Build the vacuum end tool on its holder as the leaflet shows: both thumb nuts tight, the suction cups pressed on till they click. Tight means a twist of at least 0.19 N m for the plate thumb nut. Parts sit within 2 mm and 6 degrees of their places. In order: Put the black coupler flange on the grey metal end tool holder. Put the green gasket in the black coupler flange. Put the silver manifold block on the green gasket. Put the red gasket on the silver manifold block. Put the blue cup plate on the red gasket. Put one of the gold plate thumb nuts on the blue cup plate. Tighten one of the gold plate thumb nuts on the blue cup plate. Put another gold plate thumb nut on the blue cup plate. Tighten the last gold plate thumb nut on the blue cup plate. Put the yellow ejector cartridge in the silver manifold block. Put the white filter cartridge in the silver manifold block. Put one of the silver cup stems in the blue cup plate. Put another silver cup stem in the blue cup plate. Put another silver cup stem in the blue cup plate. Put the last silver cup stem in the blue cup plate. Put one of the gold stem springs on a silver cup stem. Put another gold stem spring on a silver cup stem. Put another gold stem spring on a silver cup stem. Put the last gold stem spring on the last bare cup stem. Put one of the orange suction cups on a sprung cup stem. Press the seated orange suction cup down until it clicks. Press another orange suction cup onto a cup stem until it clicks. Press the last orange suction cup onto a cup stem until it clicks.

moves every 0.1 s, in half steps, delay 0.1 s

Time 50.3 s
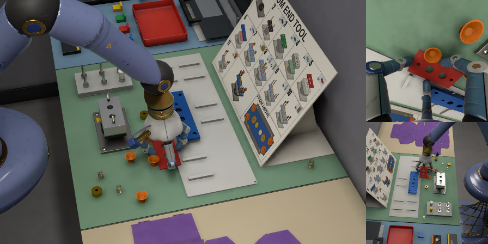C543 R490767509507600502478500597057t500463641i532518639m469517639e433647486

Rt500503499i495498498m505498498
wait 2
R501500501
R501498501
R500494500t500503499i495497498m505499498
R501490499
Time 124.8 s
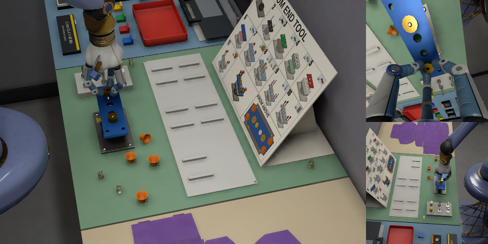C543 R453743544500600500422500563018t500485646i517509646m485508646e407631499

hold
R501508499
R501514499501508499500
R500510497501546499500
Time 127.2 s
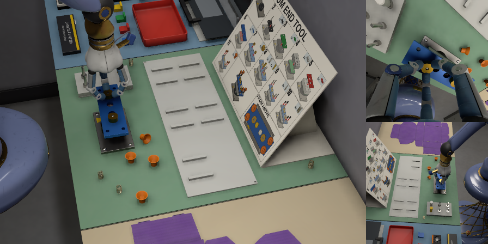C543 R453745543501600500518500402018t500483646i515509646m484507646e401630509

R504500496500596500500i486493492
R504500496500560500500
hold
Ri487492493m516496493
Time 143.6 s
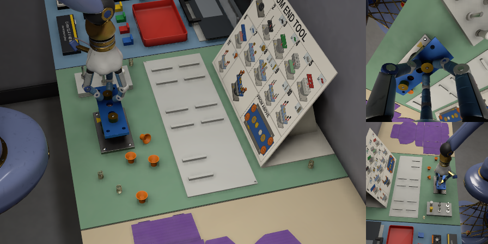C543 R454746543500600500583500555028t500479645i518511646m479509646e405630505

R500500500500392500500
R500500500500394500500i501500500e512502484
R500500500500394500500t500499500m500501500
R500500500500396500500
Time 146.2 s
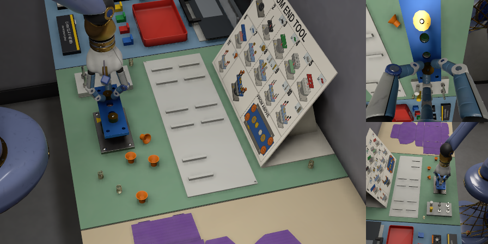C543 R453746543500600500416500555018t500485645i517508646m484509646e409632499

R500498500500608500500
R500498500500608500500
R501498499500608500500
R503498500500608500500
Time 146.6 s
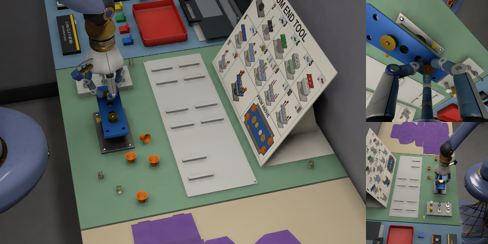C543 R453746543500600500475500597018t500485645i517507646m485509646e408631502

R503498500500608500500t500508496i482495491m513491492
R503498500501608499500
R503498500501608499500
R503498500500608500500i481497491m511492493
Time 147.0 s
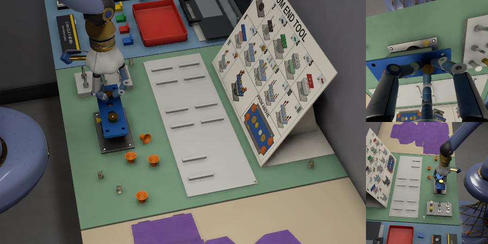C543 R453746543500600501555500584018t500484645i518506646m486508646e406631504

R503498500500608500500
R503498500500608500500
R503498497500610500500
R503498497499608499500
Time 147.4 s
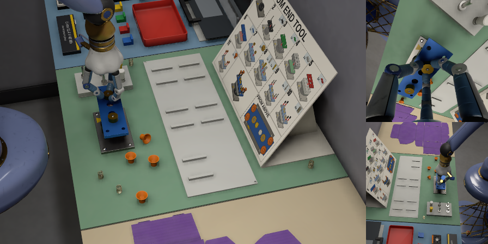C543 R453746543500600500600500505018t500483645i517508646m485507645e404630507

R503498500499606499500
R504498498501608499500
R503500497501608499500t500510495i485494493
R503500497500608500500m514496494
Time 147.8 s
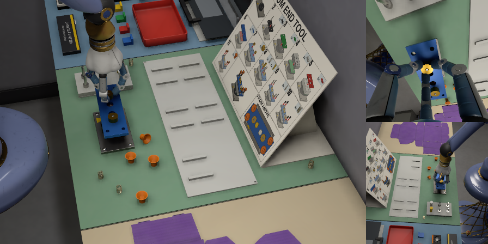C543 R453746543501600500578500437018t500483645i515508645m484506645e403630509

R503498497500608500500
R501498496499608499500
R501500496499608499500i487493493e499500501
R503500497500608500500
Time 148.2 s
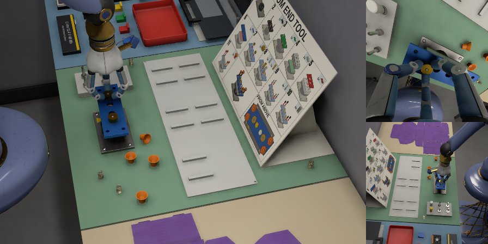C543 R453746543501600500505500400018t500483645i515508646m483506646e401630510

R501500496500600500500
R501500496500562500500
R501500496500522500500
Rt500511495i488492493m515496493
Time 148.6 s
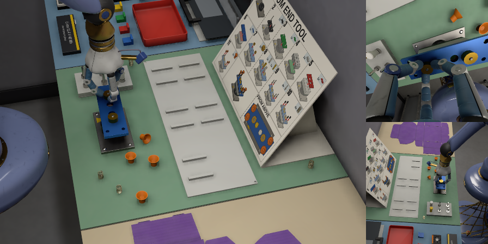C543 R453746543500600500440500420018t500483645i515508646m483506646e401630511

hold
Rt500508496i491494495m511497495
R501500496500488500500t500503499i497498499m504499499
R503500497500472500500t500499500i500501500m499500500
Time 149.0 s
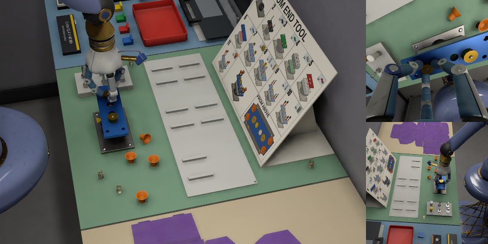C543 R453746543500600500442500419019t500483645i515508646m483506646e401630511

R501500499499440499500t500499500i501501500m499501500
R500502497499408499500t500498500i502500500m500502500
R500500497499394501500t500498500i503501500m500503500
R500500497499392501500t500498500i503501500
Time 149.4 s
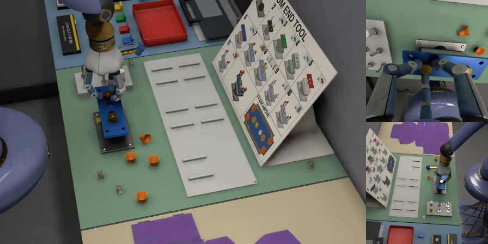C543 R453746543501600499489500401024t500480646i516509646m481507647e402630510

R500500500500394500500t500499499m499501499
R500498500500394500500
R500500500500394500500
R500500500500394500500
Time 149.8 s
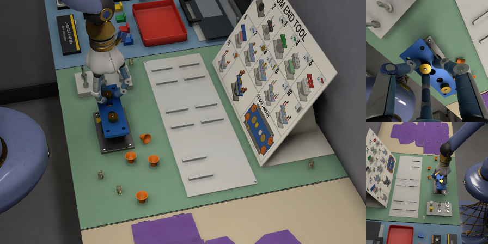C543 R454746543501600500566499425028t500477645i518510646m480508646e403630509

R500500500500394500500t500501499
R500500500500394500500t500501500
R500500500499394501500
R500500500499392501500
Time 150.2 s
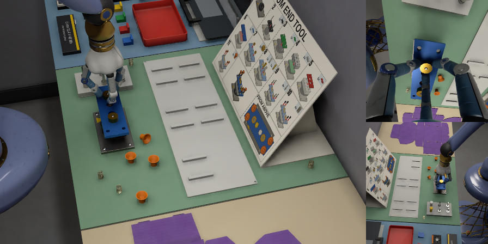C543 R454746543501600500600499498028t500478645i519510646m480508646e404630507

R500500500500394500500
R499500499500396500500t500499501i501501501m499502501
R500500497500394500500m499503501
R501500499499394501500
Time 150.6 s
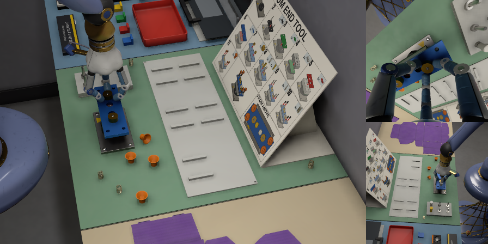C543 R453746543501600501569499572028t500478646i519511646m479509646e405630505

R501500501499394501500t500499500i501501500e512504484
R500500500500394500500
R501498499500394500500
R500500500500392500500
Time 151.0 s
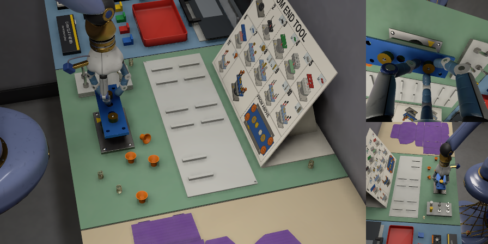C543 R454746543500600500495500600031t500477646i520512647m479511647e407631502

R500500500500392500500
R500500500500394500500
R500500500500396500500
R500500500500402500500m500501500
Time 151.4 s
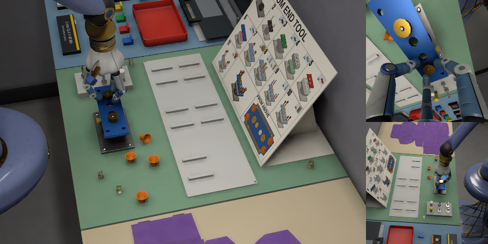C543 R453746543500600500417500556031t500477646i520512647m479511647e410632498

R499500499500438500500t500499501
R499500499500480500500
hold
Rt500503500i498498500m502499500
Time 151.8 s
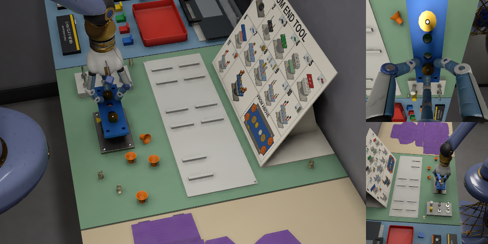C543 R453747543500600500405500531032t500476647i520512647m479512647e411632497

Rt500506500i496497500m504498500
Ri496497500
Rt500506500i495497500m504497500
Rt500502499i498499499m503498499
Rt500507497i491495496m509495496
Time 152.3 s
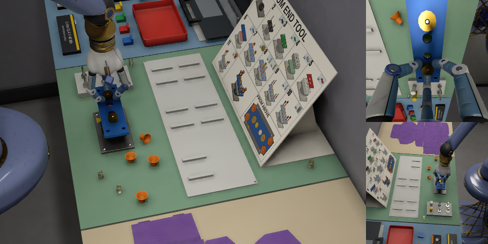C543 R453747543500600500405500531023t500482647i517509647m482511647e410632497

R500500500500506500500t500510495i486492493m515492493
R500498500500546500500t500512494i483491490m518490490
R500498500500588500500t500509496i485493493m515491492
R501498499500606500500t500507497i487495494m513492493
